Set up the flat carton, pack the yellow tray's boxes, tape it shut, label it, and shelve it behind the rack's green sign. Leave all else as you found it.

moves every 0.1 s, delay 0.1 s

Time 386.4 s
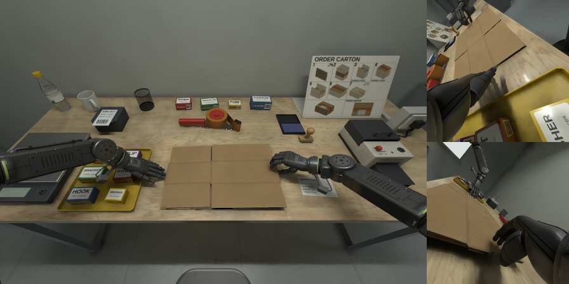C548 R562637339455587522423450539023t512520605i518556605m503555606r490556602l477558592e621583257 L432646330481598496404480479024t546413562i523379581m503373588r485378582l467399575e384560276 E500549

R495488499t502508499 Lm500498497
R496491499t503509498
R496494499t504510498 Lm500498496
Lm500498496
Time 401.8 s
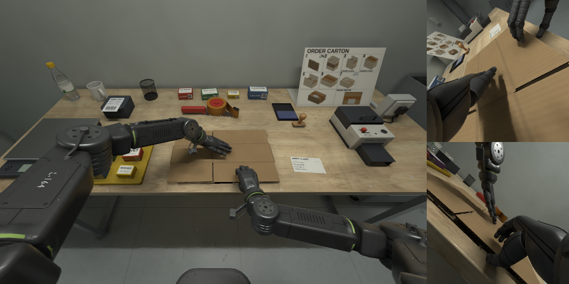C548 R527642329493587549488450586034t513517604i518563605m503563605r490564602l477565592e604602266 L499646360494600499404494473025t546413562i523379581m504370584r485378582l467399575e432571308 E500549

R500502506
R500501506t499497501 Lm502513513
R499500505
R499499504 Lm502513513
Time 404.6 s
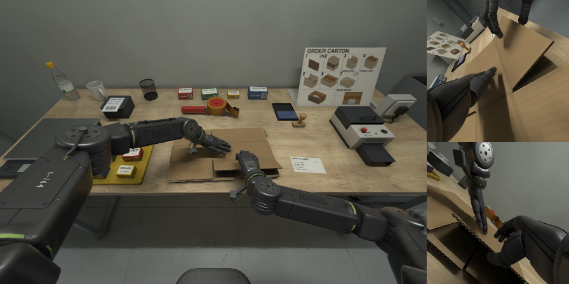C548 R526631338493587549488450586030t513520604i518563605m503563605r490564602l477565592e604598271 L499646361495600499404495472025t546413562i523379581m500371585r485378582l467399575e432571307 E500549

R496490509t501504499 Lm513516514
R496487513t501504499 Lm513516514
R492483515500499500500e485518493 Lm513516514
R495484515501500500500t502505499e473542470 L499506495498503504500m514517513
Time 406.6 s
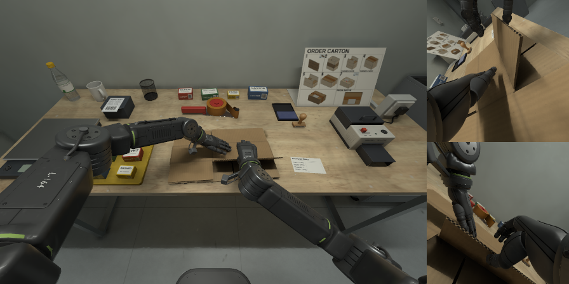C548 R527624346503586550506450586034t512516604i518563605m503563605r490564602l477565592e584618260 L499646361495600499404495471025t546413562i523379581m505371586r485378582l467399575e432572307 E500549

R501491515500512500500e466511504
R501490518e471507506 Lm511517514
R502490521501504500500e474505506 Lm511518514
R502492519t502509499e479504505
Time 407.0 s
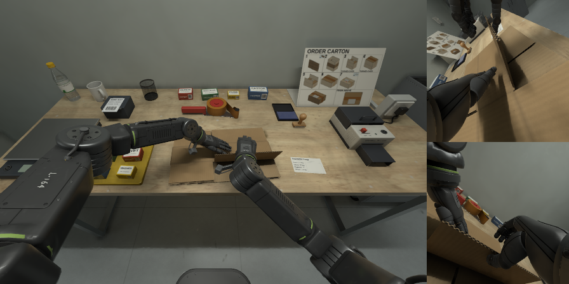C548 R527622351508587549515450586034t511516604i518563605m503563605r490564602l477565592e574621261 L500646361495600499404495472025t546413562i523379581m505371585r485378582l467399575e432572307 E500549

R501495515
Re490502503 Lm510517514
R500498504t502509499
hold
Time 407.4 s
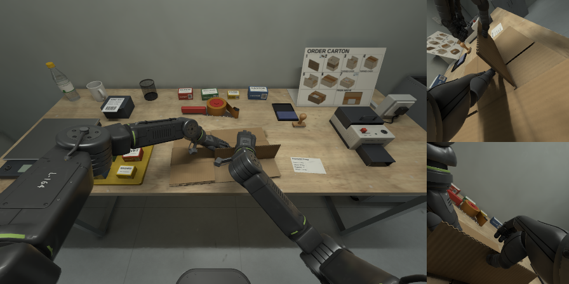C548 R527621355508586550515450585034t512516605i518563605m503563605r490564602l477565592e570622262 L500646361495600499404495472025t546413562i523379581m505371585r485378582l467399575e432571307 E500549

Lm509518514
Rt502508498
hold
R500499497
R499500491e496503492 Lm508518515
R499502485t502507499e492507483
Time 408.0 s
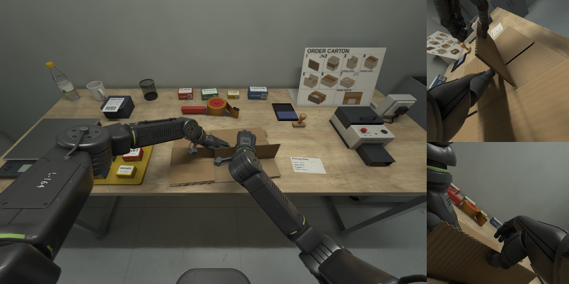C548 R527621355509586550515450585034t512517604i518563605m503563605r490564602l477565592e570622261 L500646361495600499404495472025t546413562i523379581m505371585r485378582l467399575e432571307 E500549

R500505480e492509476
R500509477 Lm507518515
R500512476t502504500e498507473
R500513476e494508470
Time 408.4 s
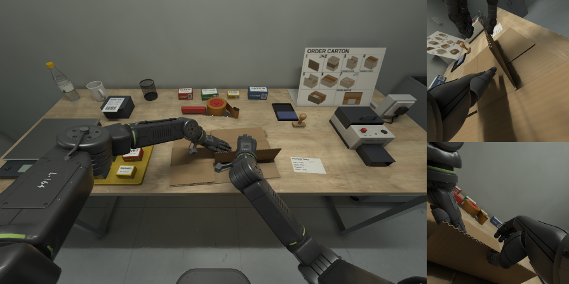C548 R528623349508586550515449585031t513520604i518563605m503563605r490564602l477565592e568625253 L500646360495600499404495472025t546413562i523379581m505372586r485378582l467399575e432572307 E500549

R500512476t502501500e493507469 Lm507517514
R501509478t501500500
R501506480t501499500 Lm506517514
R501503486t500498500
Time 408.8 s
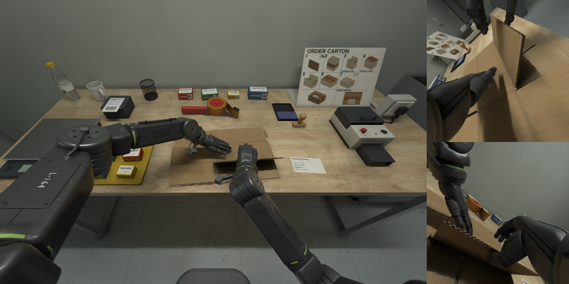C548 R528627341508586550515449585031t514520604i518563605m503563605r490564602l477565592e567627244 L500646360495600499404495472025t546413562i523379581m506372586r485378582l467399575e432572307 E500549

Rt500497501
R500500496 Lm505516514
R500500498t499498500 Lm504516514
Rt499499500
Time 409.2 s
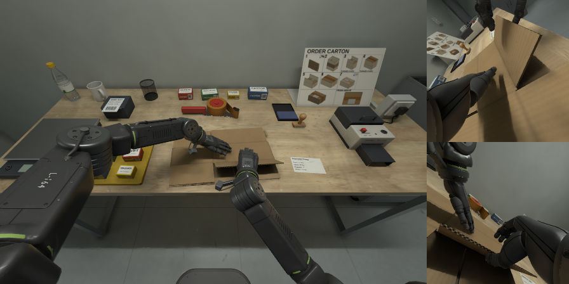C548 R528627339509586550515449585034t514517605i518563605m503563605r490564602l477565592e568627242 L500646360495600499404495473025t546413562i523379581m506372586r485378582l467399575e432572307 E500549

hold
Lm504516514
Lm503516514
hold
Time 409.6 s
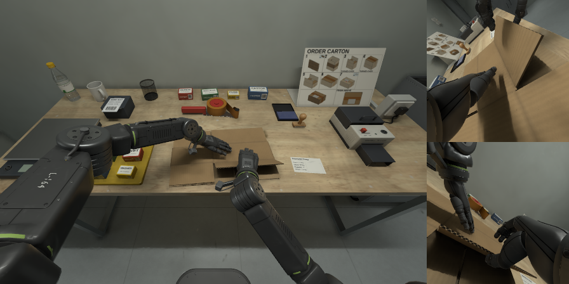C548 R528627339509586550515449585035t513516605i518563605m503563605r490564602l477565592e568627242 L500646360495600499404495473025t546413562i523379581m505372586r485378582l467399575e432572307 E500549

R501500500 Lm503515514
hold
Lm503515513
Lm503517514
hold
Lm503514512
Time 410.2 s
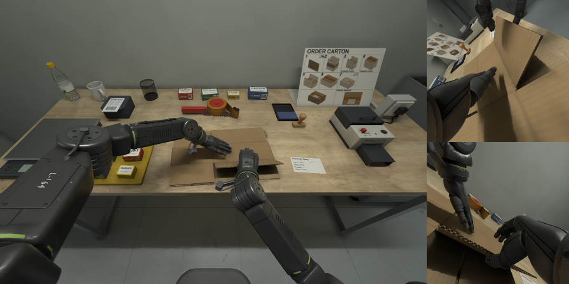C548 R528627339509586550515449585035t513515605i518563605m503563605r490564602l477565592e568627242 L500646360495600499404495473024t546413562i523379581m504372587r485378582l467399575e432572307 E500549

R500501498 Lm503514512
R500502490
R500502480500499500500 L499503497
R504492471501496503500 L498491497
R509480469502493506500 L496478496499500504500
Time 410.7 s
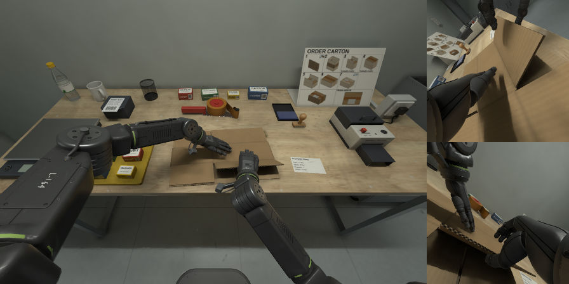C548 R528628335508586550515449585035t513516605i518563605m503563605r490564602l477565592e570627238 L500646360495600499404495473025t546413562i523379581m504372586r485378582l467399575e432571307 E500549

R516472476502490508500e534491482 L492469495500497503500e486472503
R520471484502489509500 L487466492501492501500m500510507
R523475492502489508500 L479470483501487499500m498495496
R522480497503490508500e549479502 L471476472502483498500m497490492
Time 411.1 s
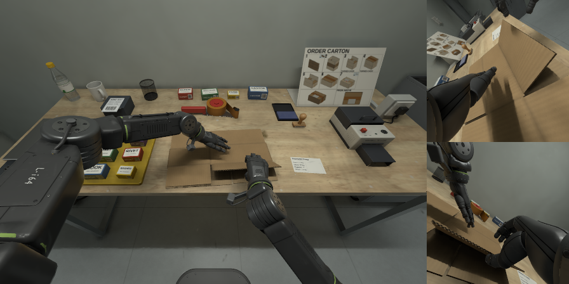C548 R533620328495585552510449585035t513516605i518563605m503563605r490564602l477565592e582623233 L497637358493600499405493468017t546413562i523379581m507387599r485378582l467399575e425561307 E500549

R520484500503490507500e579455525 L467482461502481497500m497489491
R519487501502491507500e602422549 L467486452502481497500m498492492
R523490502502491507500e601401554 L470489447502481496500m499494494
R528493503501493507500e578404537 L474492445502481496500
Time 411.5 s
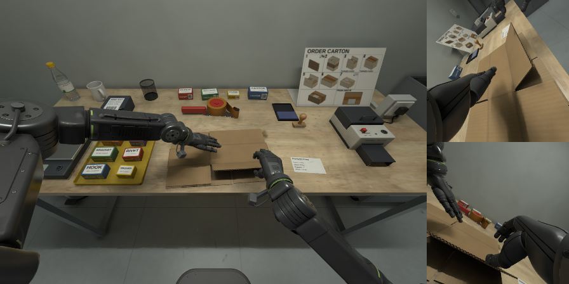C548 R538614328482582554504446584035t513516605i518563605m503563605r490564602l477565592e610604245 L486631347496600501414497449023t546413562i523379581m504375589r485378582l467399575e409550301 E500549

R527493503500493507500e551422517 L482496447502480496500
R522491503500493506500 L490498449503480496500
R519490504500494505500 L501503452503480496500
R518490504501494505500 L510506453503480497500
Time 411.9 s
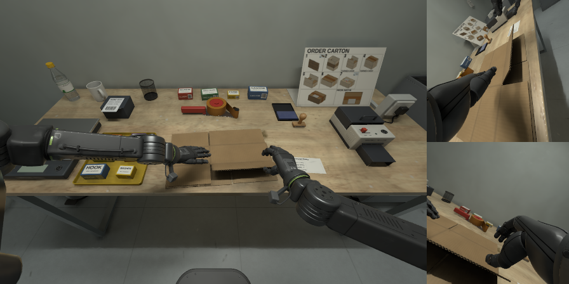C548 R546611329471580552502446584035t513516605i518563605m503563605r490564602l477565592e624581248 L481630330499600504427502431025t546413562i523379581m503371586r485378582l467399575e397558291 E500549

R518491505501494505500 L518511453503480497500
R518492505502494504500 L522514454504480497500l500500499
R517493505501495504500 L525517459504480496500
R515493505501495504500 L526519466504480496500
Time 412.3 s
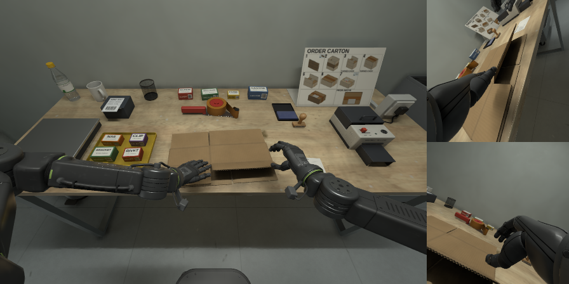C548 R552609331464578551499445583035t513516605i518563605m503563605r490564602l477565592e628572245 L486634315501600507445507417025t546413562i523379581m503371586r485378582l467400575e400573290 E500549

R514494506502495504500 L527519477503482496500l500497497e537542509
R514495506502495504500 L531518485502485497500e549514526
R514496505502495505500 L537517489501489497500e582461557
R514496505501495505500 L539516495502491499500l500498498e611428566
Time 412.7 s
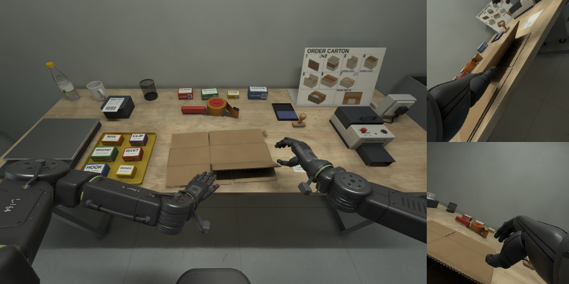C548 R556607334457575550497443582035t513516605i518563605m503563605r490564602l477565592e630566244 L496640308504599511463512408025t546413562i523379581m503371586r485378582l467398574e417580299 E500549

R513497504501494504500 L535515500502492500500l499498498e614427551
R512498503501495503500 L528511503502493501500l499498498e591451525
R508498501501496502500 L521507501501495501500l499498498e561474509
R502498500500498501500 L512503499
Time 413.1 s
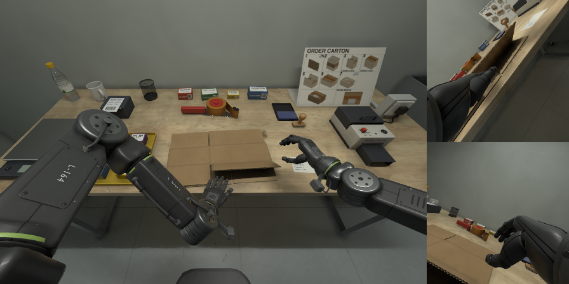C548 R560606335451572548495442582035t513516605i518563605m503563605r490564602l477565592e629563242 L507645307505599513471514405025t546413562i523379581m503371586r485378582l466396571e447561311 E500549

hold
R499499500 L501500499500499500500
hold
hold
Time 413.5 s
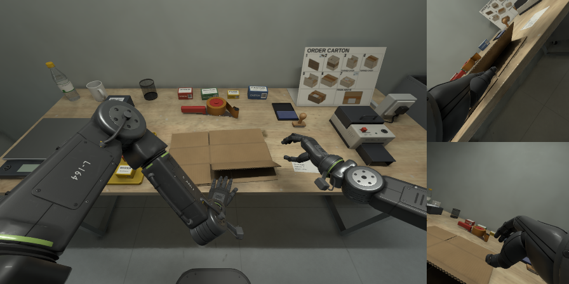C548 R561605335450572547494443582035t513516605i518563605m503563605r490564602l477565592e630563242 L510645307504599513473514405025t546413562i523379581m503371586r485378582l466396571e451560311 E500549

hold
hold
R497498498501499501500
R495497497502498502500e500500501
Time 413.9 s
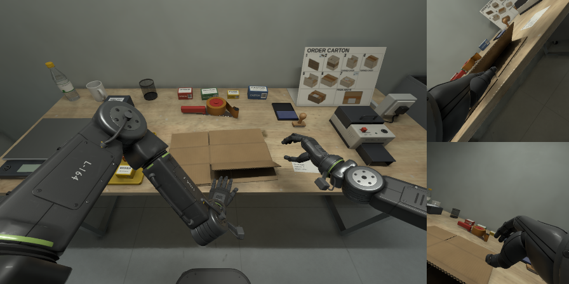C548 R561605335450572547494442582035t513516605i518563605m503563605r490564602l477565592e630563242 L510645307504599513473514405025t546413562i523379581m503371586r485378582l466396571e451560311 E500549

R492495496502496503500
R490494495502494503500
R487494493502493504500
R485495491502491504500e499503500
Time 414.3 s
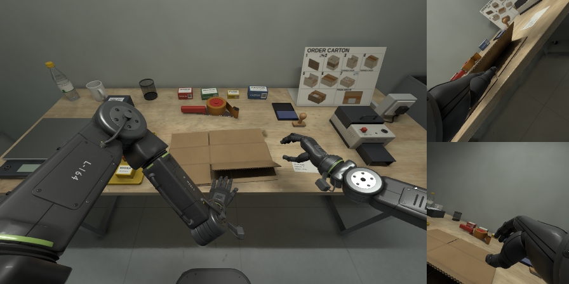C548 R558604334445570546492440580035t513516605i518563605m503563605r490564602l477565592e630563242 L510645307504599513473514405025t546413562i523379581m503371586r485378582l466396571e451560311 E500549

R484496489501490504500
R483499487499488503500e499502501
R483503485497488502500
R484506484496488500500
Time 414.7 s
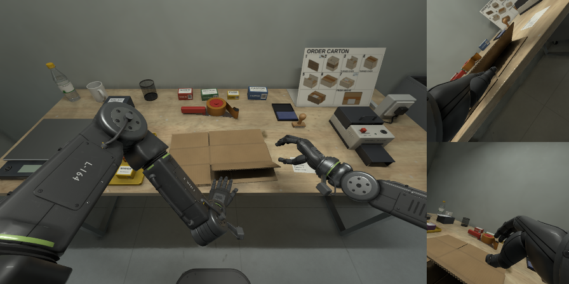C548 R553604331437567540486440578035t513516605i518563605m503563605r490564602l477565592e630564242 L510646307504599513473514405025t546413562i523379581m503371586r485378582l466396571e451561311 E500549

R487510485494489499500
R490513486493491497500e499506500
R494516489492494495500
R499518492492498493500
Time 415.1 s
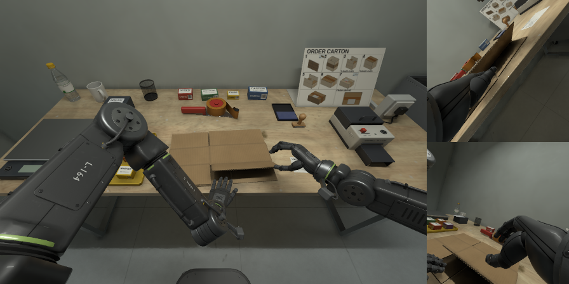C548 R550608326434570528475445580035t513516605i518563605m503563605r490564602l477565592e629566242 L510646307504599513473514405025t546413562i523379581m503371586r485378582l466396571e451561311 E500549

R503518495493501492500e500505499
R507516499494504492500e499505499
R509513504496507492500e499505499
R512509508499510494500e499504500
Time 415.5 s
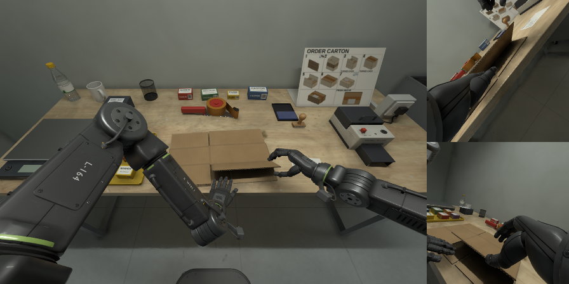C548 R551614325441577522472454584035t513516605i518563605m503563605r490564602l477565592e629567242 L510646307504599513473514405025t546413562i523379581m503371586r485378582l466396571e451561311 E500549

R513505511501512495500e499504500
R513500513504512497500e500503500
R511496513505512499500e499503500
R509493513507510501500e499504500
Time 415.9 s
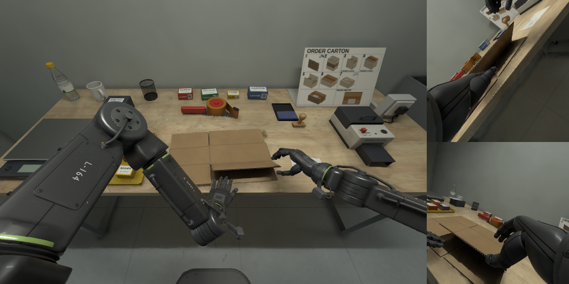C548 R556615329448580530480454587035t513516605i518563605m503563605r490564602l477565592e629568242 L510645307504599513473514405025t546413562i523379581m503371586r485378582l466396571e451560311 E500549

R507491511507509502500e499504500
R505490509508507503500e499504500
R504490507507506503500
R502491506506504503500e499503500
